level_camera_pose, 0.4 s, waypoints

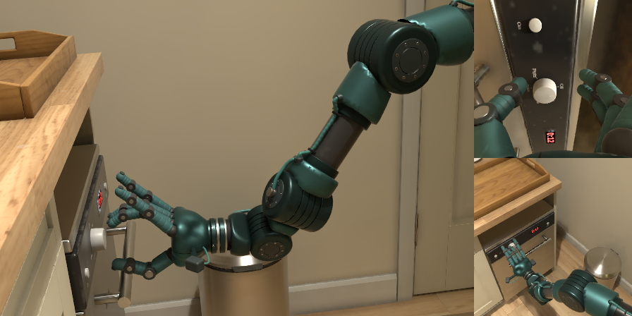R -222 454 888, -99 -6 -12, 6 -100 0, 63, tips 0 -42 144, 35 103 129, 12 39 147, -12 39 147, -35 100 132. Camera 1113, -2 34 94, 100 6 0
R445614472401494488506400500063t500500500i500500500m500500500r500500500l500500500

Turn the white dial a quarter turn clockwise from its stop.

R442617482401499487501400499063l500503497
